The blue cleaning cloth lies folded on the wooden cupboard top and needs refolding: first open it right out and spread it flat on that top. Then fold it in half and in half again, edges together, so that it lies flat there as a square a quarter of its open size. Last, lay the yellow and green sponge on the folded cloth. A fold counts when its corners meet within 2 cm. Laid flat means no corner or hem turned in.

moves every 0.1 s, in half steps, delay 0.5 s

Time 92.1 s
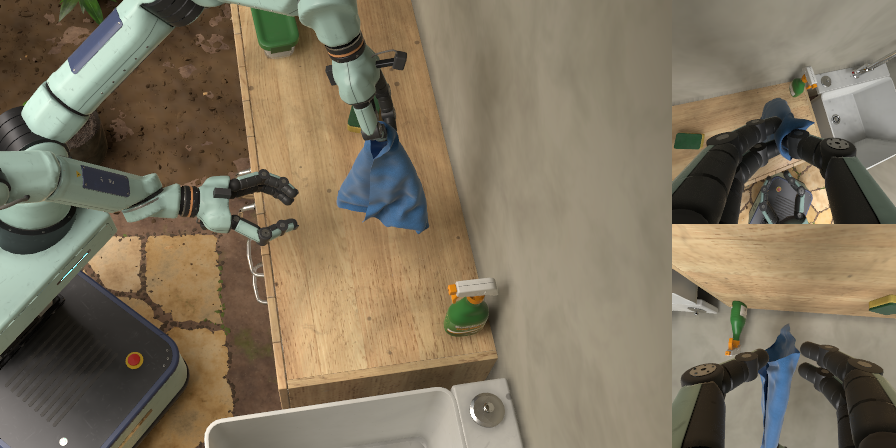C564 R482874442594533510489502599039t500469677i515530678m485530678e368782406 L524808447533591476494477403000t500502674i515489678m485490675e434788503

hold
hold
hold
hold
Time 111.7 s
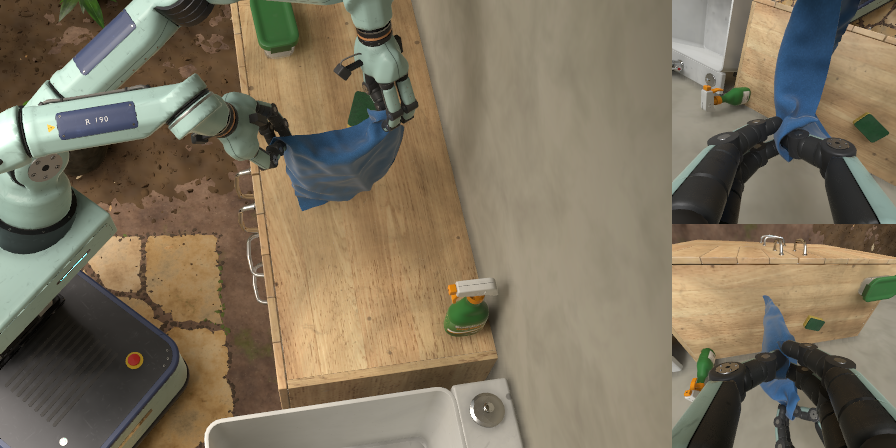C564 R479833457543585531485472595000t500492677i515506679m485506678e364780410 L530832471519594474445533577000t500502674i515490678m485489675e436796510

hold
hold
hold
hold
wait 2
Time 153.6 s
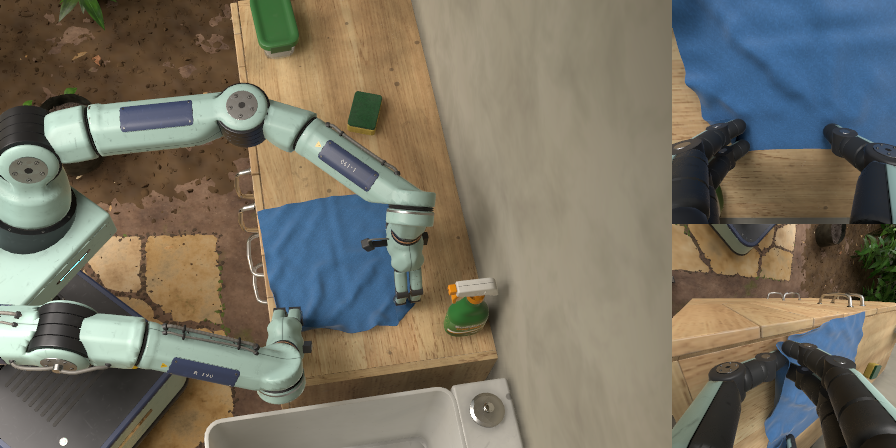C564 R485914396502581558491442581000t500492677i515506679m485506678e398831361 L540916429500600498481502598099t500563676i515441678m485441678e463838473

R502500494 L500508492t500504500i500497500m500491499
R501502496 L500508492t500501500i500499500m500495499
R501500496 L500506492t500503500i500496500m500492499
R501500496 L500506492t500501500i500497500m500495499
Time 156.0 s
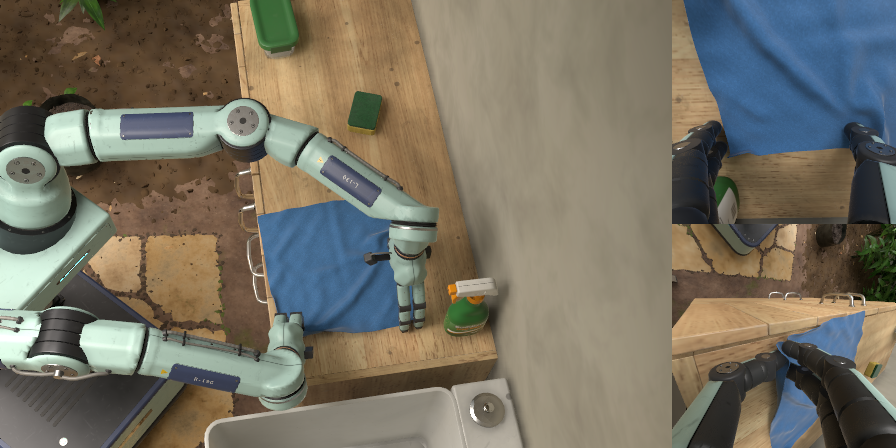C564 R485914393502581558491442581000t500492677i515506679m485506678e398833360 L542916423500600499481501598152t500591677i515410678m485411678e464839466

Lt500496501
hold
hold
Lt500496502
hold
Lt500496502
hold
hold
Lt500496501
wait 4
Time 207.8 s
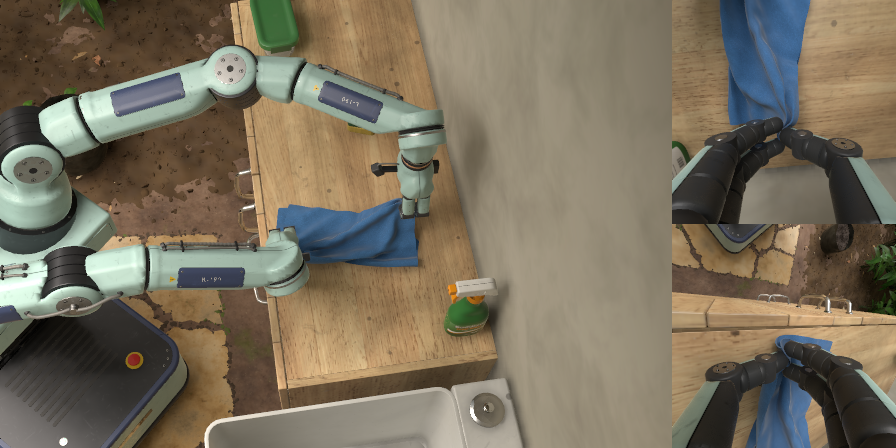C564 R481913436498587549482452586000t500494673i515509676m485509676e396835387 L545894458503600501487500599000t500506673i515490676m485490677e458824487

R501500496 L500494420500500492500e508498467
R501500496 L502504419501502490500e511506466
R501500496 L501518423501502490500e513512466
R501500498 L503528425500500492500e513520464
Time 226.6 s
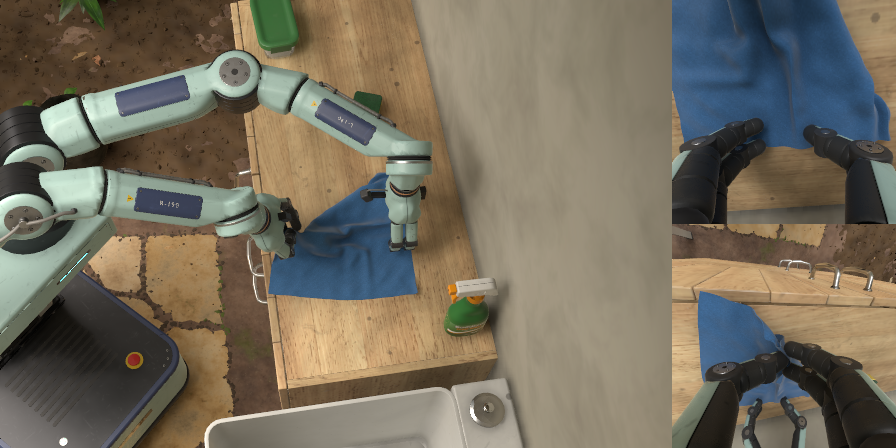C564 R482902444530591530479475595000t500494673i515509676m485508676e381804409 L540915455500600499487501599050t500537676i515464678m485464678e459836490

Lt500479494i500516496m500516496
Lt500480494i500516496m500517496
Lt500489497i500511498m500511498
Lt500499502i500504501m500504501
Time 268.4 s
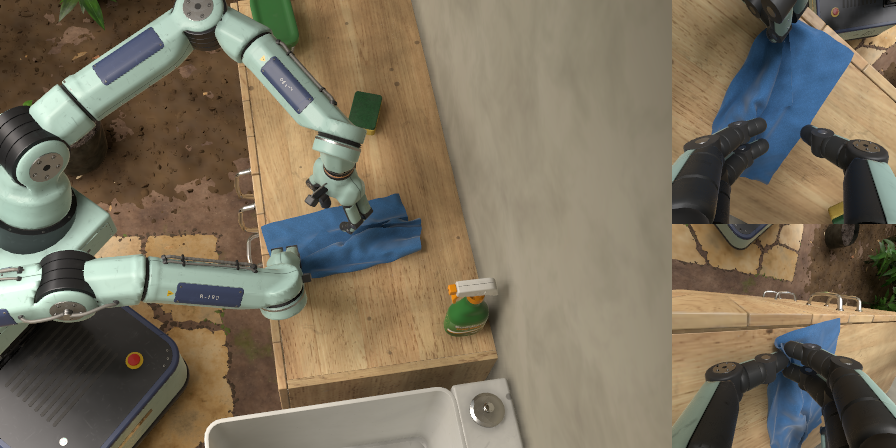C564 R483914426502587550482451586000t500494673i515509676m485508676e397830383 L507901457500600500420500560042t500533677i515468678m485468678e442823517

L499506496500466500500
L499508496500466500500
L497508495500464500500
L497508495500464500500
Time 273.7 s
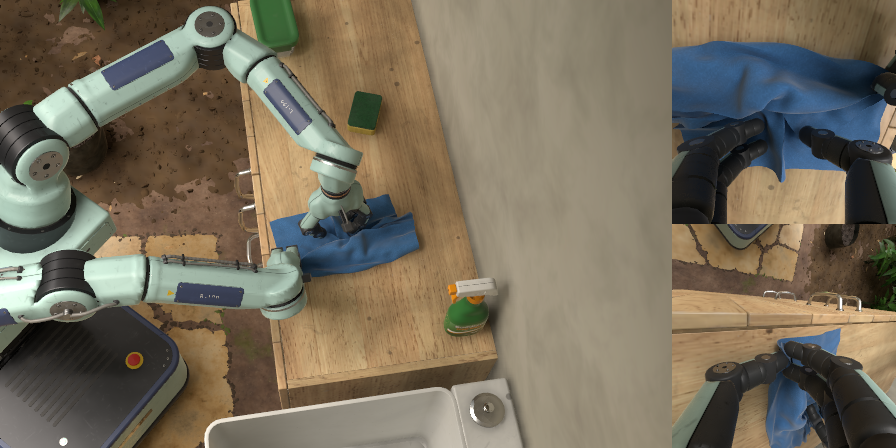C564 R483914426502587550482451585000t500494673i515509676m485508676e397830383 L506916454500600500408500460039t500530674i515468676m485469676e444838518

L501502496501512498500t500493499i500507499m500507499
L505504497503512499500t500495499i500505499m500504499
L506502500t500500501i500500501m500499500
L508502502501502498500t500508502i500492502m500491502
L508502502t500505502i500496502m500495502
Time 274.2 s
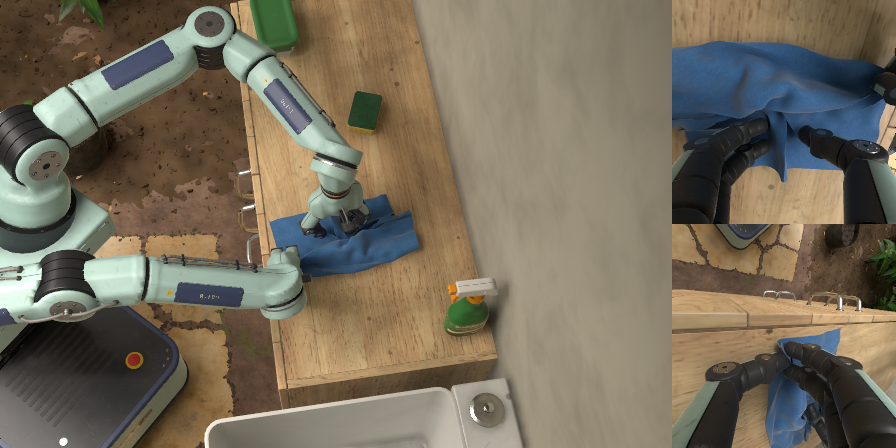C564 R483914426502587550482451585000t500494673i515509676m485508676e397830383 L506916454500600500408500461036t500530675i515470677m485471677e444837518

L506504502t500508502i500495501m500494501
L506504502t500505501i500499500m500499500
L506504502t500509501i500495500m500496500
L506504502t500506501i500499500m500499500
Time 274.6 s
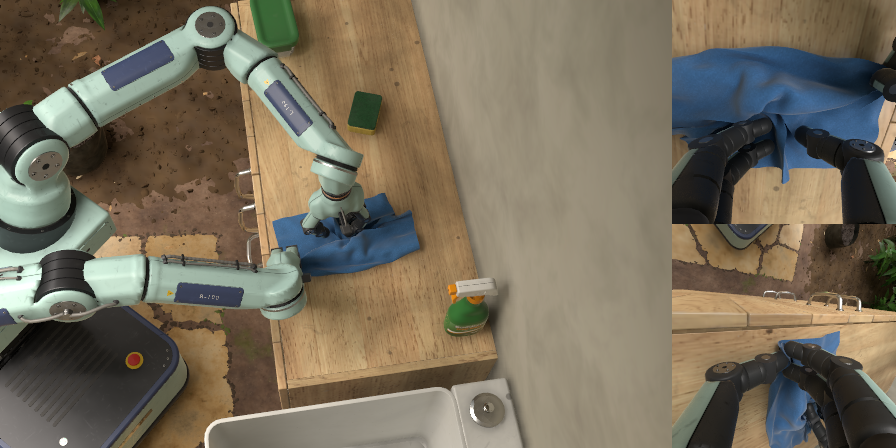C564 R483914426502587550482451585000t500494673i515509676m485508676e397830383 L507916454500600501406500467029t500526675i515474677m485475677e445837517

L506504502t500509501i500496500m500497500
L506504502t500506501i500499500m500499500
L506506502t500509501i500495500m500495500
L505506504t500506501i500498500m500498500
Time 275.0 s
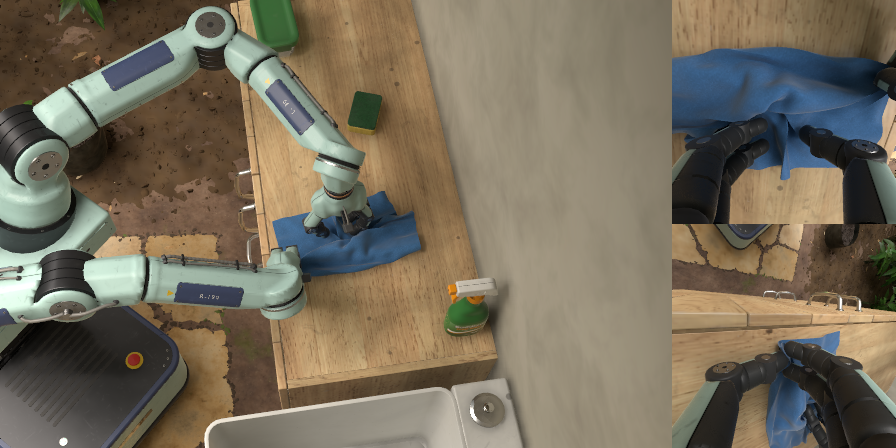C564 R483914426502587550482451585000t500494673i515509676m485508676e397830383 L508916454501600500406501467040t500532676i515469678m485469678e445836516

L505506504t500509501i500495500m500495500
L505506504t500506501i500498500m500498500
L508506502t500508500i500495500m500495500
L508506502t500506500m500497500
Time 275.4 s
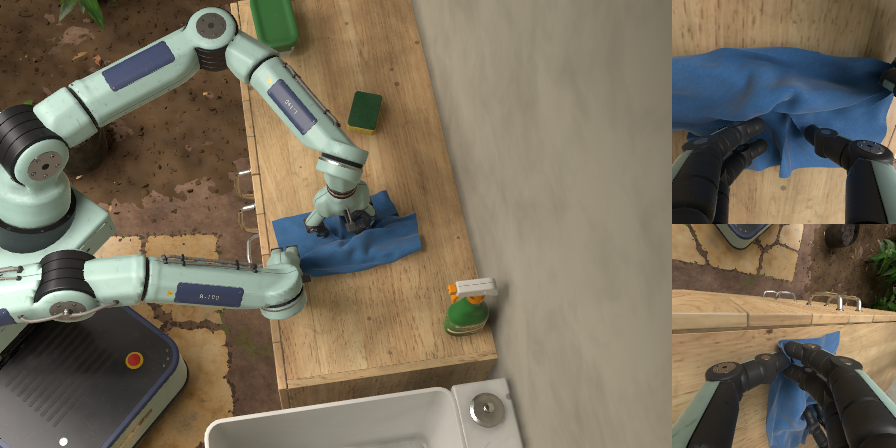C564 R483914426502587550482451585000t500494673i515509676m485508676e397830383 L509915455500600500406500467049t500538676i515466678m485466678e445836516

L505506504t500508500i500493500m500494500
L505504504t500505500i500493500
L505504504t500507500i500490500m500491500
L508504502500500500500t500509500i500487500m500488500
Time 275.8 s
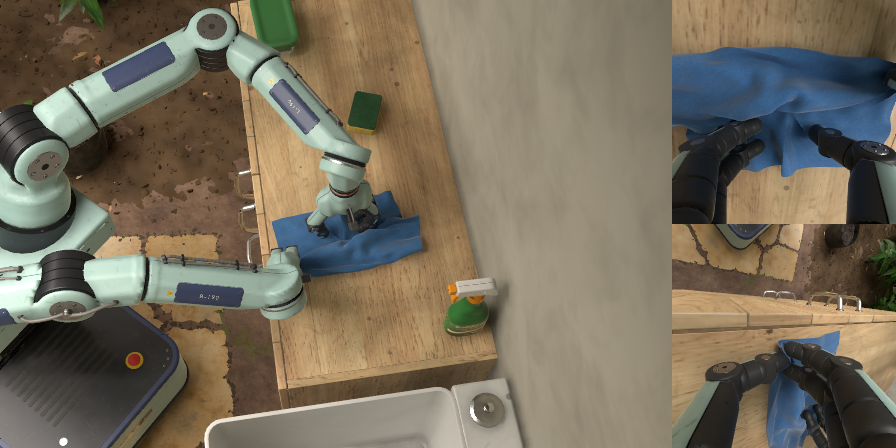C564 R483914426502587550482451586000t500494673i515509676m485508676e397830383 L511915455500600500406500467059t500544677i515463678m485462678e446836515

Lt500511499i500484499m500484499
Lt500513499i500486499m500482499
L502492501t500511499i500486499m500483499
L502474501t500507500m500488500e501486498
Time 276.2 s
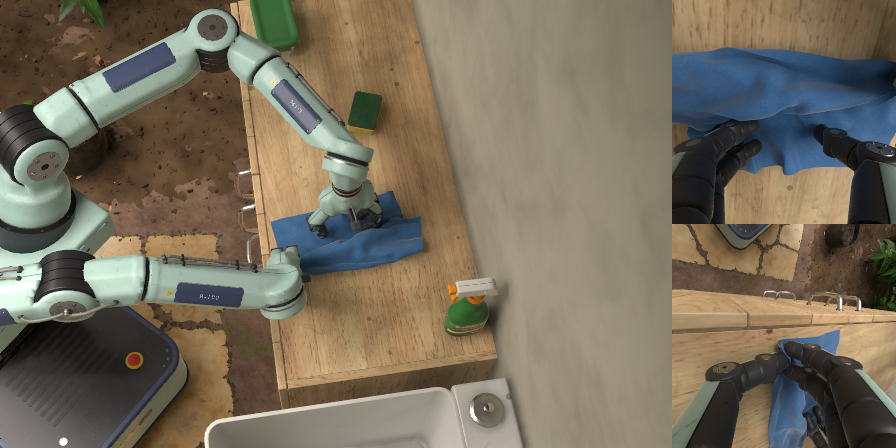C564 R483914426502587550482451585000t500494673i515509676m485508676e397830383 L512916456500600500406500467071t500551676i515457678m485457678e446836515

L500464500t500498501i500493500m500500501e497482501
L498464499t500493501i500503501m500507501e497482501
L500478500t500492501i500507501m500508501
L500492500
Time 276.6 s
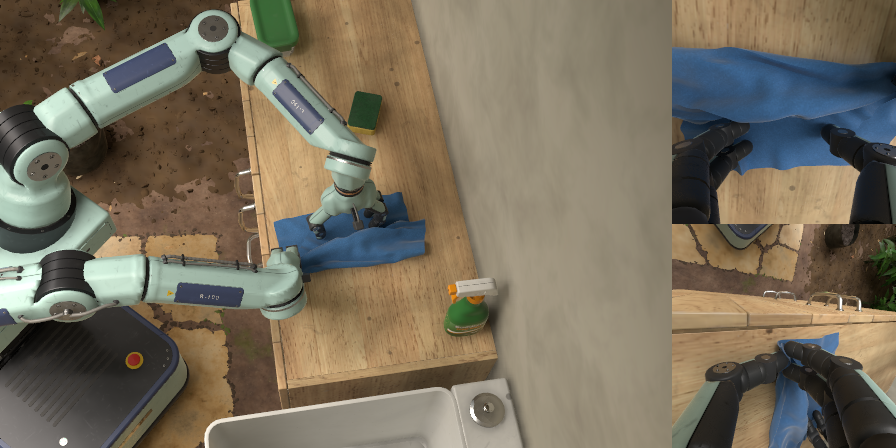C564 R483914426502587550482451585000t500494673i515509676m485508676e397830383 L513916456500600500406500467100t500564676i515443677m485441677e446836515

Lm500503500
hold
hold
hold
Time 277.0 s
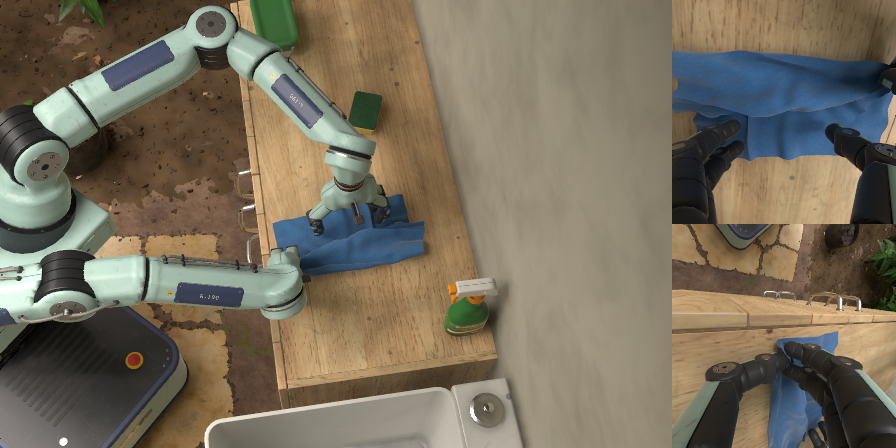C564 R483914426502587550482451585000t500494673i515509676m485508676e397830383 L513909456501600500406501467103t500563676i515436678m485438678e446833515

L494500500500494500500t500501500i500501500m500502500
L487500500500490500500t500498500i500505500m500505500
L485500502500488500500t500494500i500508500m500508500
L487502502500488500500t500491500i500511500m500510500
L485502502499488502500t500490500i500505500m500505500
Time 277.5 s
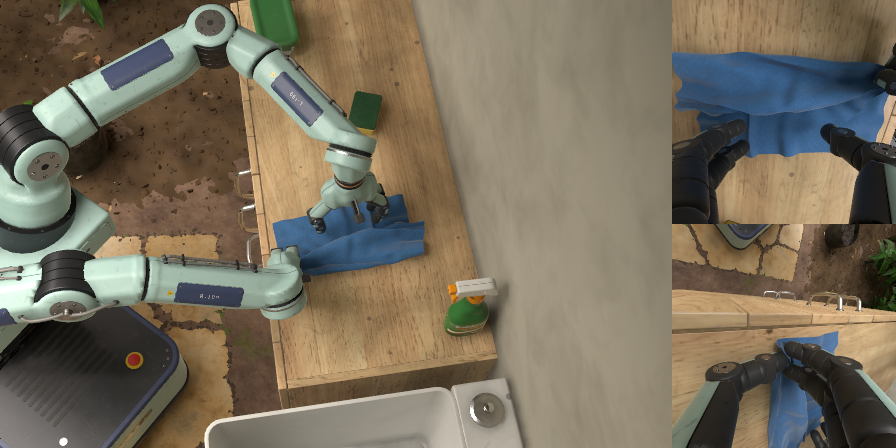C564 R483914426502587550482451586000t500494673i515509676m485508676e397830383 L513909456500600500406500467095t500560677i515441678m485442678e446832515

L485502502499486502500t500496500i500505500m500505500
L485504502500486500500t500496500i500504500
L487506502500486500500i500503500
L489508503499490502500t500489498i500508499m500508499
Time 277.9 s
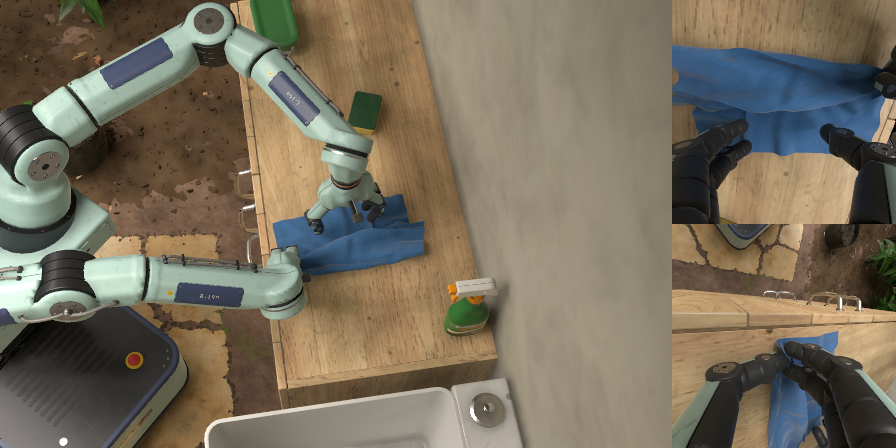C564 R483914426502587550482451585000t500494673i515509676m485508676e397830383 L511909457500600500408501460086t500556677i515447678m485448678e445833516

L491510501499494502500t500498500i500501500m500501500
L494514500t500501500e499518504
L496514499
L498514499
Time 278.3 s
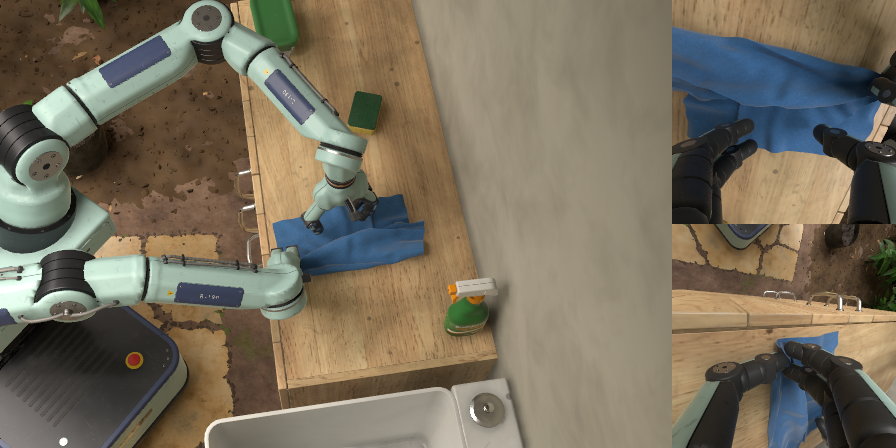C564 R483914426502587550482451585000t500494673i515509676m485508676e397830383 L507910457500600500412500452073t500549677i515454678m485454678e443833518

L500514500
L500514500
L500514500
hold
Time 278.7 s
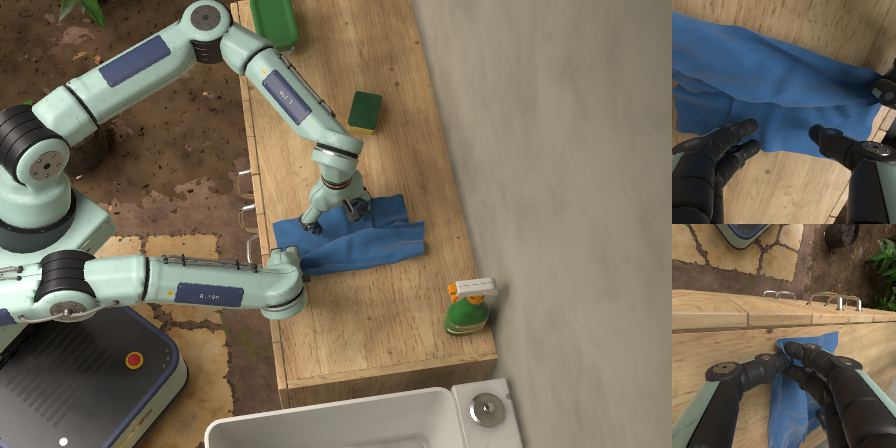C564 R483914426502587550482451585000t500494673i515509676m485508676e397830383 L506912457499600500415499448067t500546677i515456678m485456678e443836519

L498502499t500502500i500498500m500498500
L496504499500504500500i500497500m500497500
L494504500500508500500
L493502502500508500500t500504500i500495500m500495500
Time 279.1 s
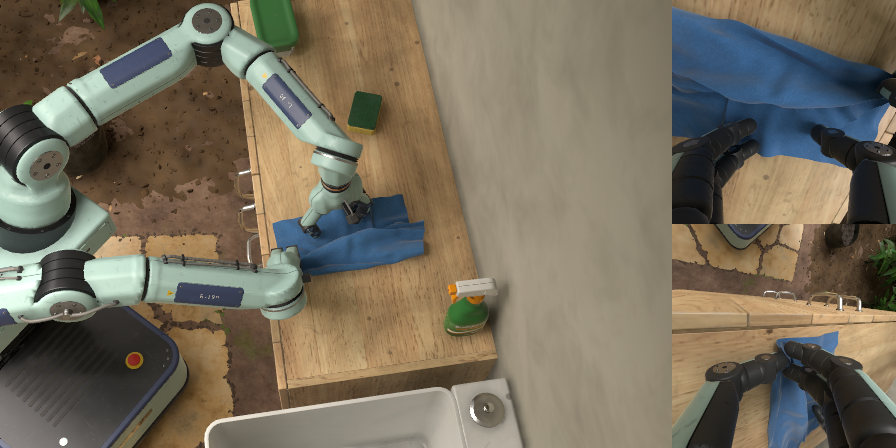C564 R483914426502587550482451586000t500494673i515509676m485508676e397830383 L506915457499600500414499448068t500546676i515455678m485455678e443838519

L493502502500508500500t500502500i500497500m500497501
L493502502500510500500t500506500i500494500m500493501
L493502502499510502500t500504501i500496501m500496501
L494504500499508502500t500507500i500496500m500492500
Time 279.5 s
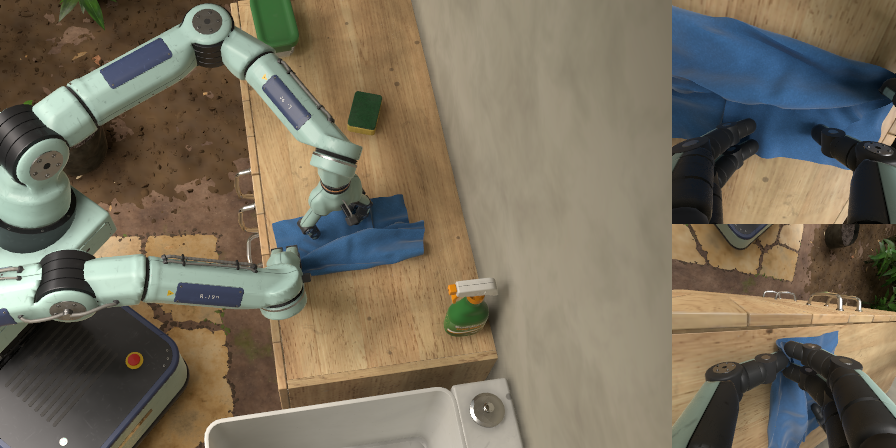C564 R483914426502587550482451586000t500494673i515509676m485508676e397830383 L505916457500600500414500450071t500548676i515453678m485454678e443838520

L494504500499508502500i500499500m500494500
L493504502500508500500t500507500i500496500m500491500
L493504502500506500500t500506500m500492500
L496504501499504502500t500505500i500497500m500493500
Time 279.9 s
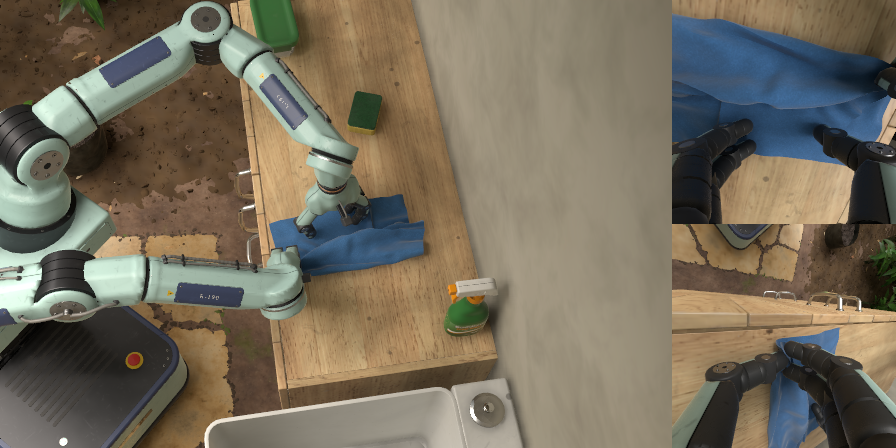C564 R483914426502587550482451585000t500494673i515509676m485508676e397830383 L504916457500600500410500455080t500552676i515448678m485450678e442837520

Lm500495500
hold
Lt500497500i500502500m500501500
Lt500491500i500506500m500506500
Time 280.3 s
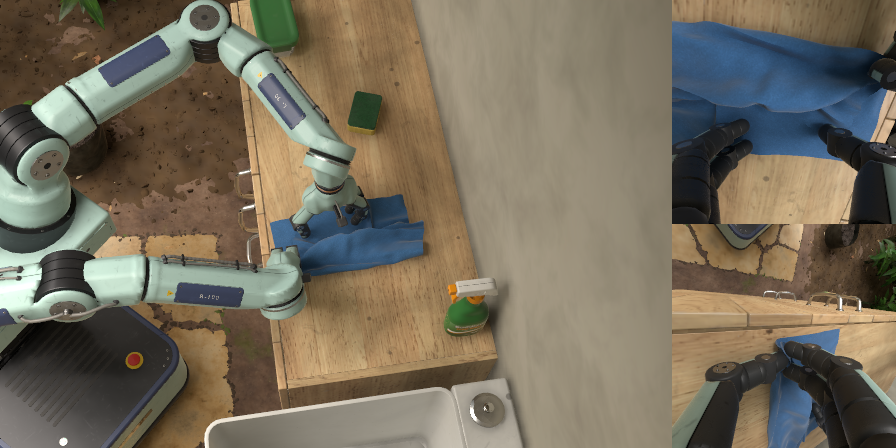C564 R483914426502587550482451585000t500494673i515509676m485508676e397830383 L503916457501600501408501460091t500558677i515445678m485444678e441836521

L499504502497502501500t500492500i500505500m500505500
L497506503497504501500t500498500i500501500m500502500
L492508504497506501500t500505500i500495500m500497500
L492508504499508502500t500508500i500493500m500495500
L492508504499508502500t500504500i500498500m500500501
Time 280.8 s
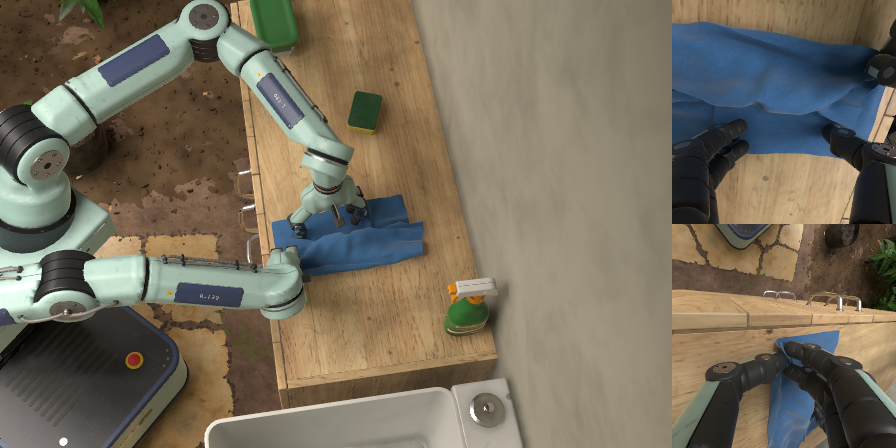C564 R483914426502587550482451585000t500494673i515509676m485508676e397830383 L502916457500600501408501461095t500560677i515443678m485442678e441836521

L492508504499508502500t500505500i500495500m500497501
L492508504499508502500i500497501m500498501
L492508504499506502500t500508500i500493501m500494501e496510505
L492508504499506504500t500504500i500498500m500497501
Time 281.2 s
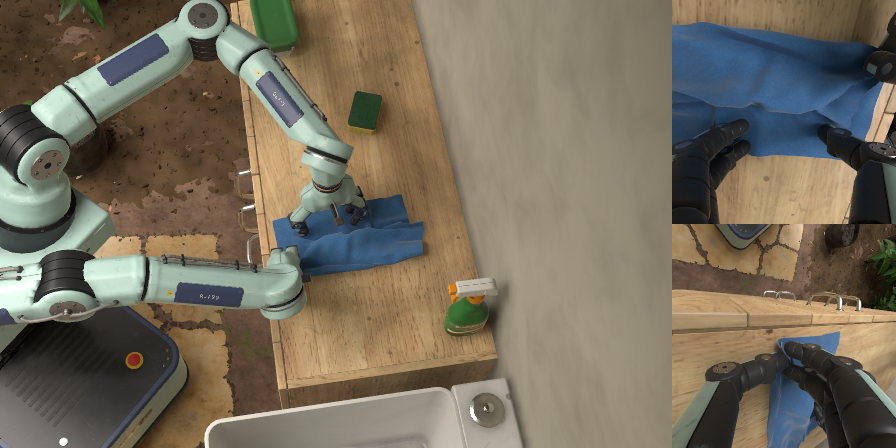C564 R483914426502587550482451585000t500494673i515509676m485508676e397830383 L502916458501600500407500464092t500557677i515443678m485442677e441836522

L492508504499506504500t500507500i500497500m500494501
L492510504499506502500t500504500i500499500
L492510504499506502500t500507500i500496500m500492500
L492508504499506504500t500504500i500498500m500494500
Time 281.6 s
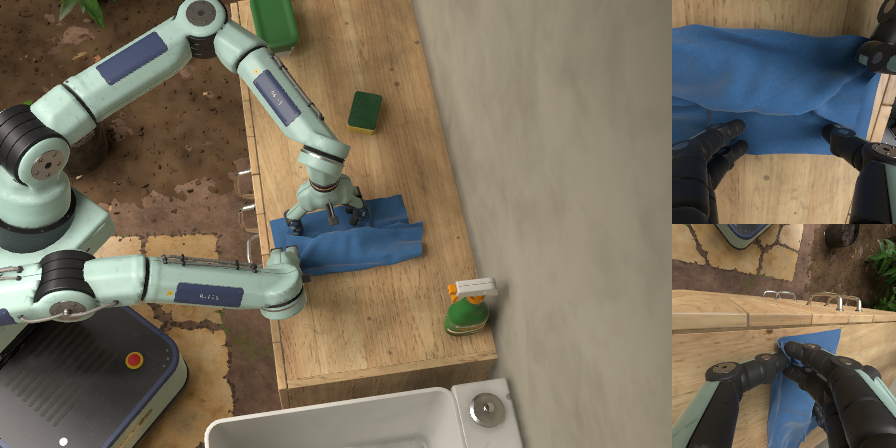C564 R483914426502587550482451585000t500494673i515509676m485508676e397830383 L500916458501600500405501470100t500562677i515438678m485439678e440836523

L492510504499506504500t500507499i500495499m500491499
L494510505499506502500t500504499i500497500m500493500
L494508505499506502500t500507499i500495500m500490500
L494508505499506504500t500503500i500498500m500493500
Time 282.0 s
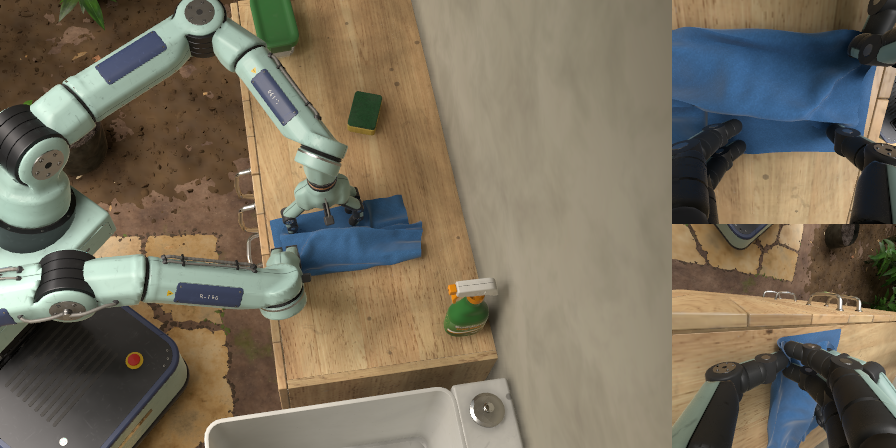C564 R483914426502587550482451585000t500494673i515509676m485508676e397830383 L499916459501600500403501474110t500568677i515435678m485436679e439835524

L494508505499506504500t500505499i500496500m500490499
L494508505499506504500i500498500m500493499
L494508505499506502500t500507500i500495500m500490499
L494508505t500509500i500493500m500489499
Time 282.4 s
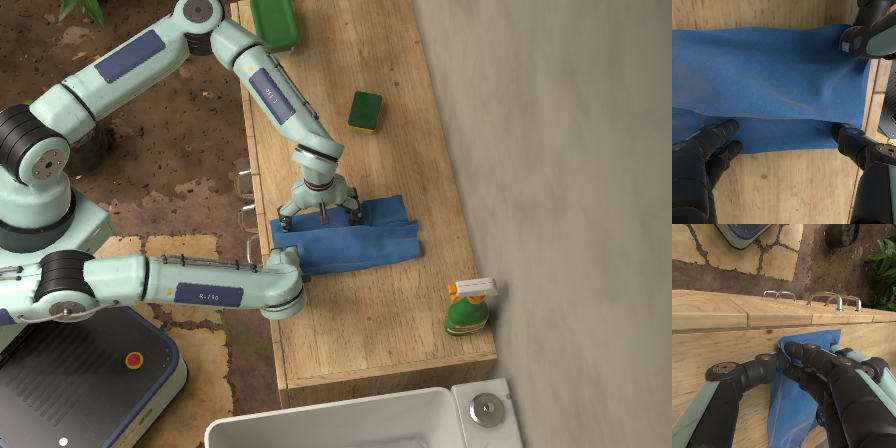C564 R483914426502587550482451585000t500494673i515509676m485508676e397830383 L498916459501600500402501478120t500573676i515431678m485431678e438835525

Lt500509500i500493500m500490499
L499498502i500495499m500496499
L500484500t500503500i500496500m500500499
L500468500t500499500i500498499m500504500e497488501
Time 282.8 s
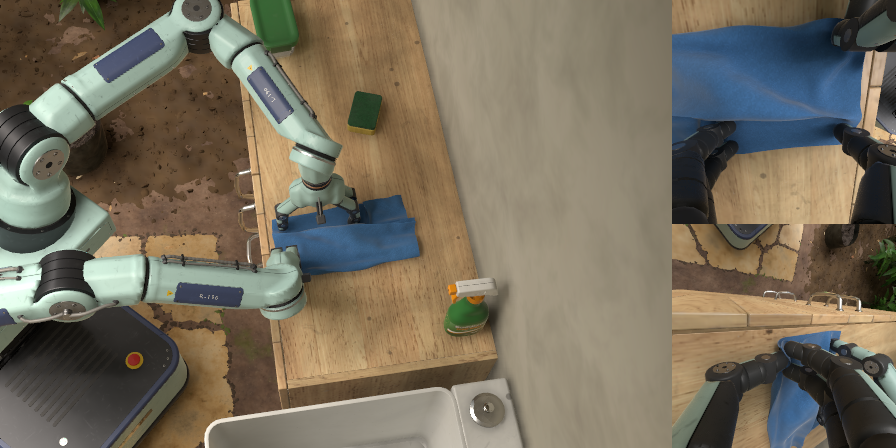C564 R483914426502587550482451585000t500494673i515509676m485508676e397830383 L496916460501600500402501482129t500578675i515427678m485424678e438834525

L500456500t500492502i500503501m500504502e495480503
L498464499t500485503i500509502m500507503
L500482500t500496500i500502500m500503500
Lt500498501i500503501m500505501
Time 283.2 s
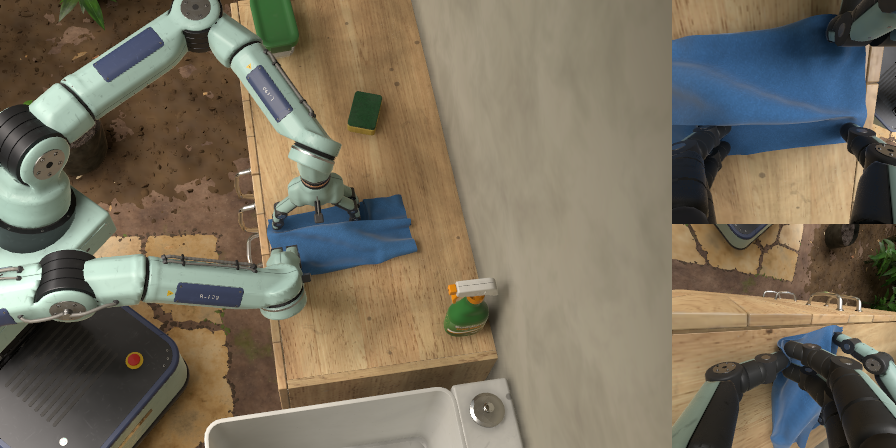C564 R483914426502587550482451585000t500494673i515509676m485508676e397830383 L496916460500600500402500483147t500587676i515420678m485415677e437833526

Lt500505499i500497499m500498499
Lt500502499m500499499
Lm500499499
L513500504
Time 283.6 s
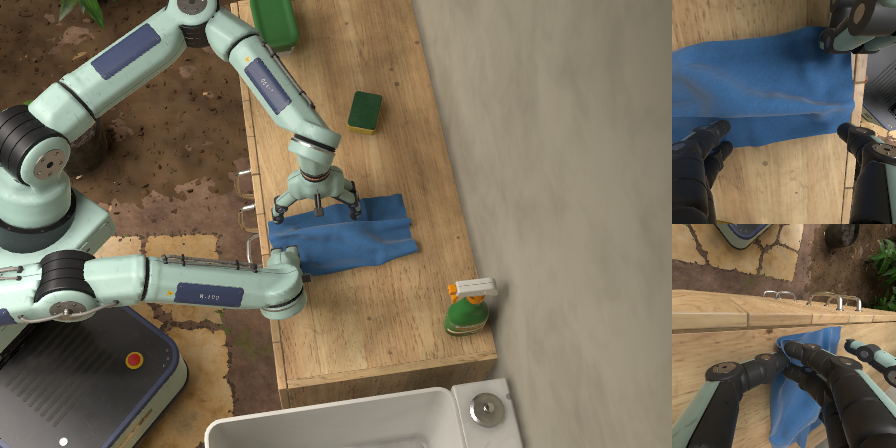C564 R483914426502587550482451585000t500494673i515509676m485508676e397830383 L496908460500600500401500483132t500577678i515424679m485421679e437830526

L534504511500498500500
L549508518
L555508519501498498500
L551512518501496496500
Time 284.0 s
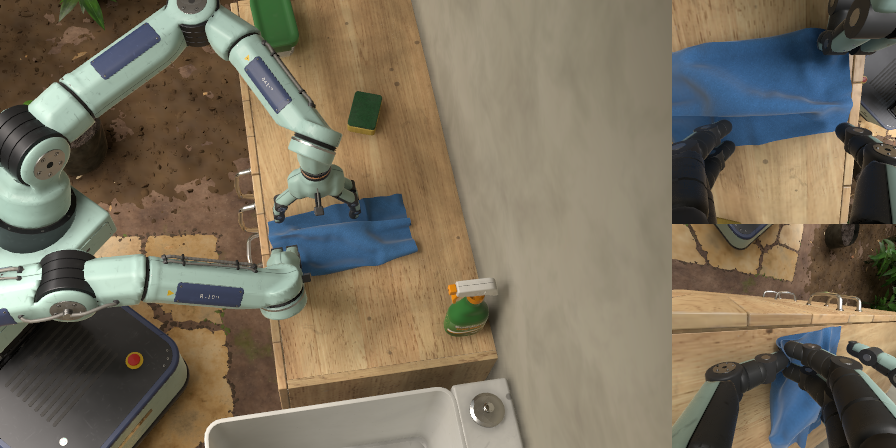C564 R483914426502587550482451586000t500494673i515509676m485508676e397830383 L496908460500600500401500483136t500580677i515421678m485421678e437830526

L542522513e515522486
L527530508
L511534504
L502524501
